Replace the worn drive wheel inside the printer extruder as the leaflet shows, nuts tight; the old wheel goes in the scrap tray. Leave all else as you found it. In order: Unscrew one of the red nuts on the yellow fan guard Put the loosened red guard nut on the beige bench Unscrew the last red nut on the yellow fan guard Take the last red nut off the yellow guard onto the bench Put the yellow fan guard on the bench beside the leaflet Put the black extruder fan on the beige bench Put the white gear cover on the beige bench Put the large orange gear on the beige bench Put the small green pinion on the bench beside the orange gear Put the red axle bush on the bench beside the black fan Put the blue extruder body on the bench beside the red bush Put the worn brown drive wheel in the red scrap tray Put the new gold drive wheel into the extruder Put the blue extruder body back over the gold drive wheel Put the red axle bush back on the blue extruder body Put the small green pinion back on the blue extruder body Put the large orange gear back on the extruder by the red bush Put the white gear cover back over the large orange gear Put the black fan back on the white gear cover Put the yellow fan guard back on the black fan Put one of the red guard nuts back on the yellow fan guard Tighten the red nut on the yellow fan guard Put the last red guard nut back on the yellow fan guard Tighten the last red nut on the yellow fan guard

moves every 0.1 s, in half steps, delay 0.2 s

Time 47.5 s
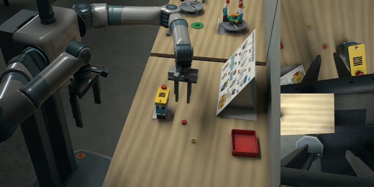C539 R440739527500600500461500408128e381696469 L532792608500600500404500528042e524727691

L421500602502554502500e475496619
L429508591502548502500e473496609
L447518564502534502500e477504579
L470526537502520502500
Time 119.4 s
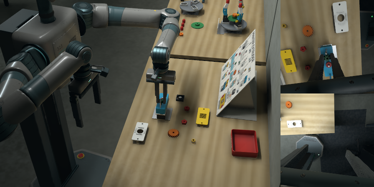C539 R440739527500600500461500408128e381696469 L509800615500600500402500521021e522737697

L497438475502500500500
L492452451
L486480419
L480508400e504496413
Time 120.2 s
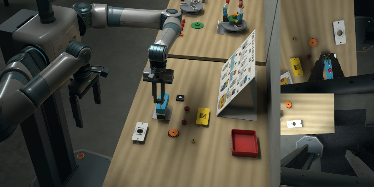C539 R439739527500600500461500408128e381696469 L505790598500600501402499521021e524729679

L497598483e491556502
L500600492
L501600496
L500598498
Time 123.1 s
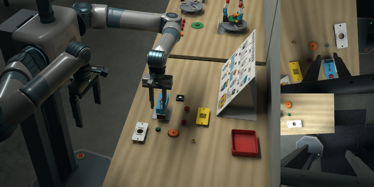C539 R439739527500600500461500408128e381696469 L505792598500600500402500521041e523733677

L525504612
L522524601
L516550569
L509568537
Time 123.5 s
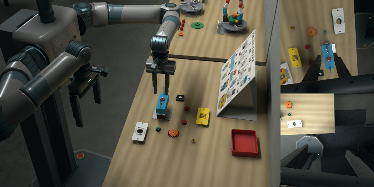C539 R440739527500600500461500408128e381696469 L509788617500600499402500521041e523729696

L504568511
L502554500e494518519
Le495510513
hold
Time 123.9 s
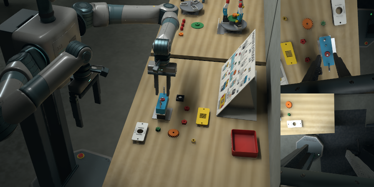C539 R440739527500600500461500408128e381696469 L511798624500600500402500522041e521735705

L500504498
hold
hold
hold
L501508496
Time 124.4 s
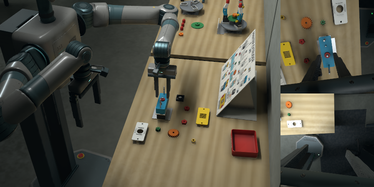C539 R440739527500600500461500408128e381696469 L510800624500600500402500521041e521736706

L503512497
L501522496
L500526498500498500500
L500528498
L502522498
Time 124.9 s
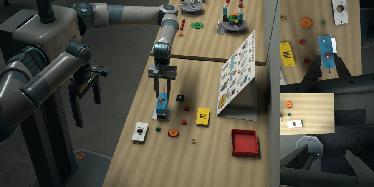C539 R440739527500600500461500408128e381696469 L511801624500600500402500521041e520737706

hold
hold
hold
L501502496500500500468
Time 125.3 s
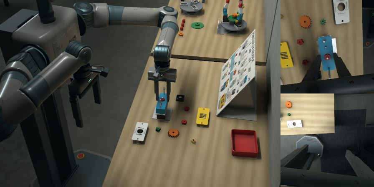C539 R440739527500600500461500408128e381696469 L511805624500600500402500521041e520739706

hold
hold
hold
L503496497
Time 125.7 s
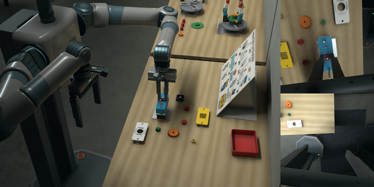C539 R439739527500600500461500408128e381696469 L511805624500600500402500521021e520739706

L503482497
L501464496
L503444497
L502430498
L502422498
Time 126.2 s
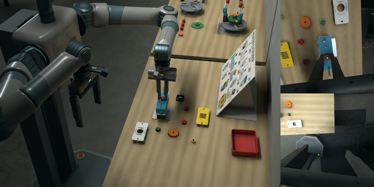C539 R440739527500600500461500408128e381696469 L510803624500600500402500521021e520738706

L504428511
L507440534e492456545
L514462566
L520484598
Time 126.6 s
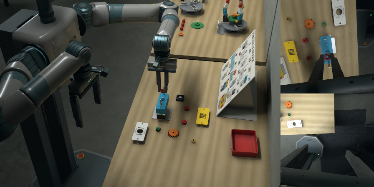C539 R440739527500600500461500408128e381696469 L511790624500600500402500521021e521731706

L523514611
L523540605
L517566581
L513584554
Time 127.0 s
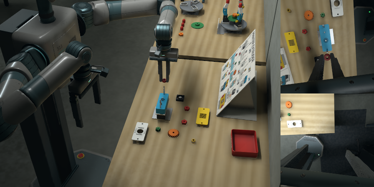C539 R440739527500600500461500408128e381696469 L514786639500600499402500521021e517727721

L508596530
L505602513
L503604505
L502604500e485540511
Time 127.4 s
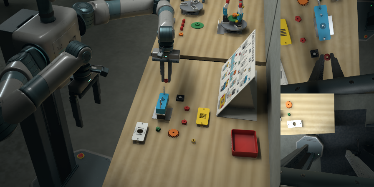C539 R439739527500600500461500408128e381696469 L516798650500600500402500521021e511733733

L500598498
L500586498
L500570498
L500550498
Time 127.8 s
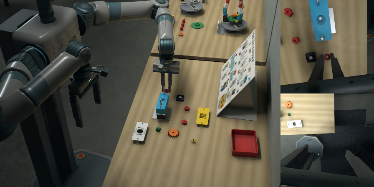C539 R440739527500600500461500408128e381696469 L516815651500600500402500521021e510740733

L501532496
hold
hold
hold
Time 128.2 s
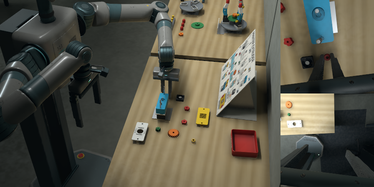C539 R440739527500600500461500408128e381696469 L516825651500600500402500521021e509745733

L502504498502500500521
hold
hold
L500502498500500500500
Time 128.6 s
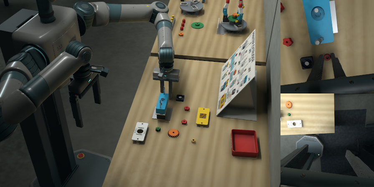C539 R439739527500600500461500408128e381696469 L516826651500600500402500521040e509745732

L500494498
L500482498
L501458496
L501428496
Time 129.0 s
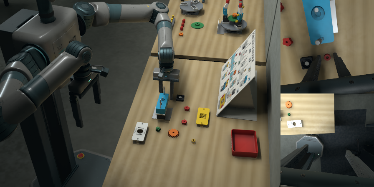C539 R440739527500600500461500408128e381696469 L516826651500600500402500521042e509745732

L501400496
L501380496
L499374485e509438504
L494374470e518438483
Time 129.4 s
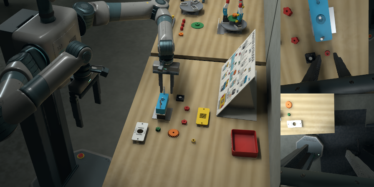C539 R440739527500600500461500408128e381696469 L516813651500600500402500521042e510741733

L490392441500500502520e528448457
L484418411e538464428
L479450387e542478399
L476478374502500500500
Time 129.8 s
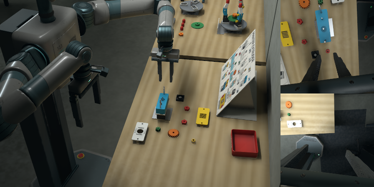C539 R439739527500600500461500408128e381696469 L515792646500600500402500520042e513731730

L477510385
L483546415
L490576449
L497592477
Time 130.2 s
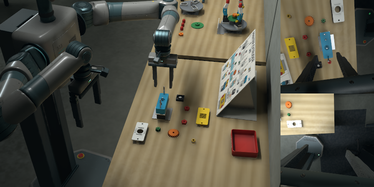C539 R440739527500600500461500408128e381695469 L511788626500600501402500520062e521728709

L500588492
L501570496
L501544496
L501524496
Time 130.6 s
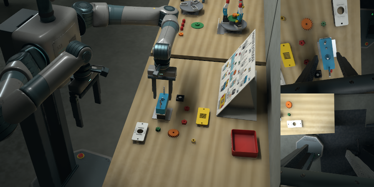C539 R440739527500600500461500408128e381695469 L510803622500600501402500520062e521737703

hold
hold
hold
L500512498
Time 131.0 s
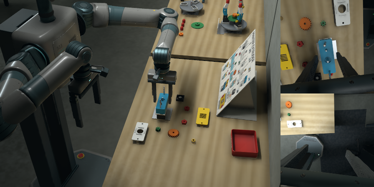C539 R439739527500600500461500408128e381695469 L510807622500600500402500520062e520740704

L500520498
L500528498
L500528498
L500522498
hold
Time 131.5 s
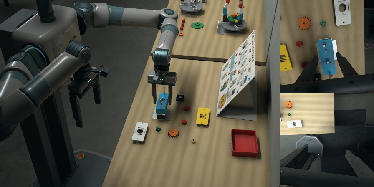C539 R440739527500600500461500408128e381695469 L510809622500600500402500520062e520741704

hold
hold
L500502498500502500470
hold
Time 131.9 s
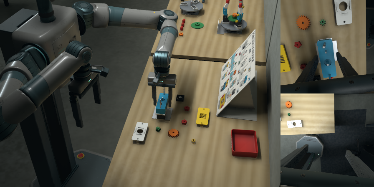C539 R440739527500600500461500408128e381695469 L510812622500600500402500520062e519743704

hold
hold
L502496498
L500484498
L501466496
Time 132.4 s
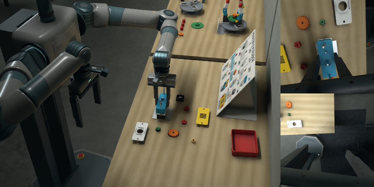C539 R440739527500600500461500408128e381695469 L510812622500600500402500521043e519743704

L501446496
L501432496
L501426496
L500426498
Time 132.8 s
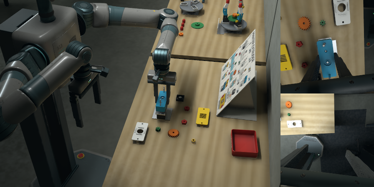C539 R440739527500600500461500408128e381695469 L510807622500600500402500521043e520740704

L503424497
L501428506
L496436520
L490452549
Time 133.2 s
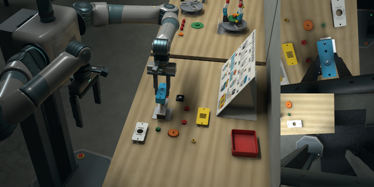C539 R440739527500600500461500408128e381695469 L510794622500600500402500521043e521733704

L483472580
L479488608
L476498622
L473508625
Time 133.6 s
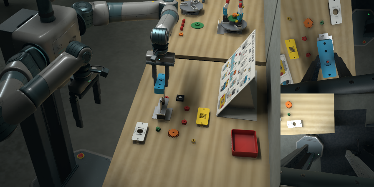C539 R440739527500600500461500408128e381695469 L509784629500600500402501521043e520728710

L474516621
L477534610
L481552588
L487572563
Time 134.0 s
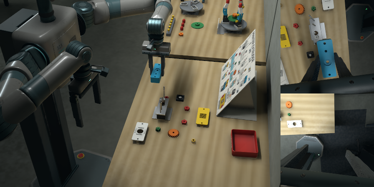C539 R440739527500600500461500408128e381696469 L505784648500600499402501521043e512728732

L492586539
L496594520
L498596508
L502598500
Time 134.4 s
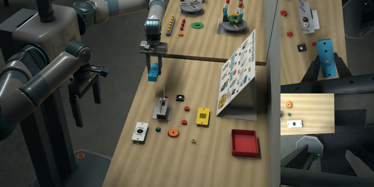C539 R439739527500600500461500408128e381696469 L502795664500600500402500521043e503732746

L500598498
L500592498e488532510
L500578498
L502560498
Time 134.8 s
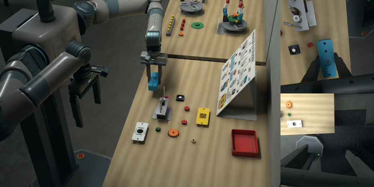C539 R440739527500600500461500408128e381696469 L501812665500600500402500521043e501739747

L501542496
L500528498
L500516498
hold
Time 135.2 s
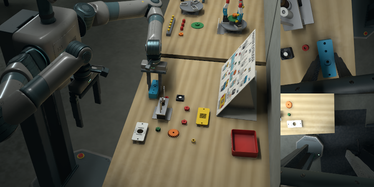C539 R440739527500600500461500408128e381697469 L501824665500600500402500521043e501744746

hold
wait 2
L501504496500500500519
hold
hold
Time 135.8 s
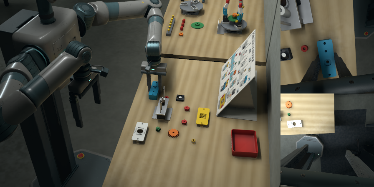C539 R439739527500600500461500408128e381697469 L501825665500600500402500521043e500745746

L500502498
L500498498
L500488498
L500472498
L503444497
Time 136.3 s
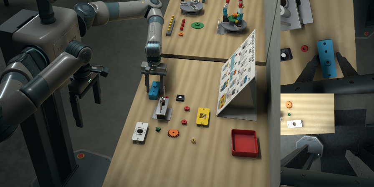C539 R440739527500600500461500408128e381697469 L501825665500600500402500521062e500745746

L503416497
L503390497
L501378494
L503374478
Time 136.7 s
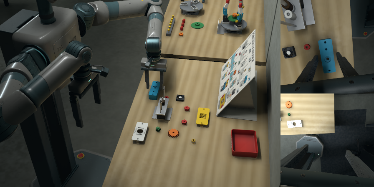C539 R440739527500600500461500408128e381697469 L501819665500600500402500521062e501741747

L509382457502500500480
L516406426e549460435
L524434399e559470412
L528464379
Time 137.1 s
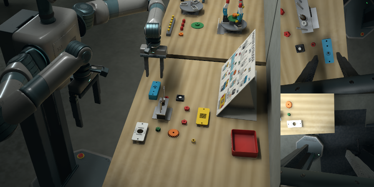C539 R439739527500600500461500408128e381697469 L502796662501600500402501521051e504733745

L530486369
L530498367
L529506371
L524530397
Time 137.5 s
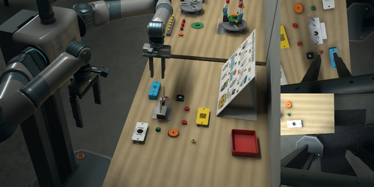C539 R440739527500600500461500408128e381697469 L506787644500600501402500521042e515729725

L517558428
L510584461
L506592483
L503578497
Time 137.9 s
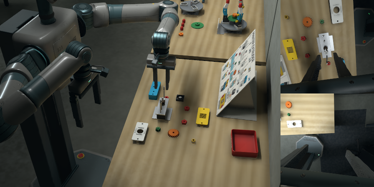C539 R440739527500600500461500408128e381697469 L510791626500600501402500521042e521732706

L500558498
L500534498
hold
hold
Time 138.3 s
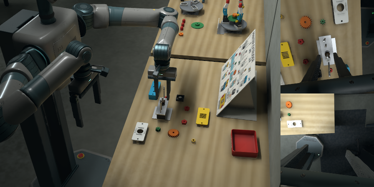C539 R440739527500600500461500408128e381697469 L510804624500600501402500521042e520740705

hold
L500506498
L500512498
L500520498
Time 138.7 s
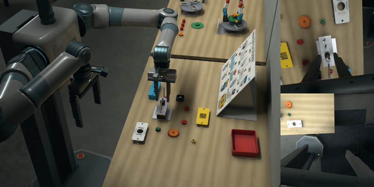C539 R439739527500600500461500408128e381697469 L510806624500600500402500521042e520741706

L503526497
L503526497
L503522497
hold
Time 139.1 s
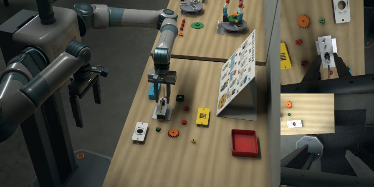C539 R440739527500600500461500408128e381697469 L510809624500600500402500521042e520743706

L500508498500498500465
hold
L500502498
hold
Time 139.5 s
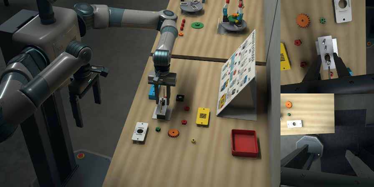C539 R440739527500600500461500408128e381697469 L511811624500600500402500521025e519744706

hold
L500490498
L500476498e501478513
L502454498
L503436497
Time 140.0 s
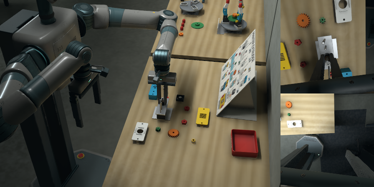C539 R440739527500600500461500408128e381697469 L510810624500600500402500520017e519744706

L503424497
L503418497
L505418495
L511422488500494502500
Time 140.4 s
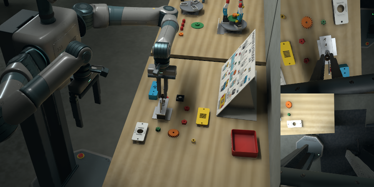C539 R439739527500600500461500408128e381697469 L511799624501600500402500520017e520738706

L533442470502476502500
L558464449502458502500
L582484432502442500500
L594494422500434498500
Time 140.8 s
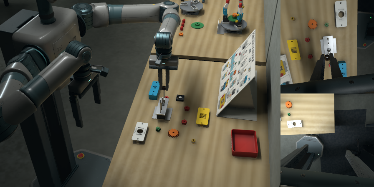C539 R439739527500600500461500408128e381696469 L512787623500600500401500516017e522731704

L599500419500430498500e508490434
L601502417498428498500e506490434
L602502415498428498500
L599502417499430496500
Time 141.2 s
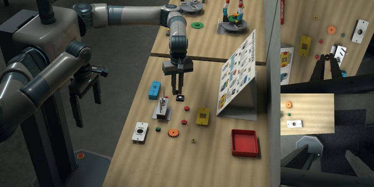C539 R440739527500600500461500408128e381696469 L527785611498600501402499480017e524729692

L594504422501434496500
L584504430500442498500
L565504446500456498500
L545502462498470498500
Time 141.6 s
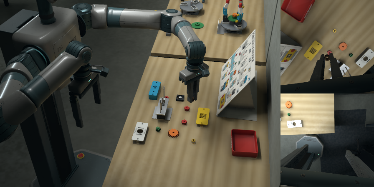C539 R440739527500600500461500408128e381696469 L545785596498600501421499439017e524728676

L525502479499484496500
hold
hold
hold
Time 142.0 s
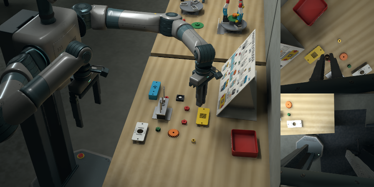C539 R440739527500600500461500408128e381696469 L552785590499600500433499426017e523727667

hold
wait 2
B505500500
B515500500
B526500500
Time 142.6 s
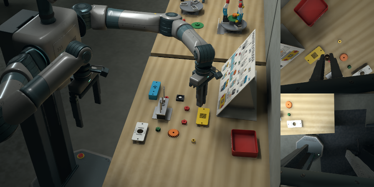C539 R440739527500600500461500408128e381696469 L552785590500600500433500426017e523727666

B535500500
B543500500
B548499500
B551499500
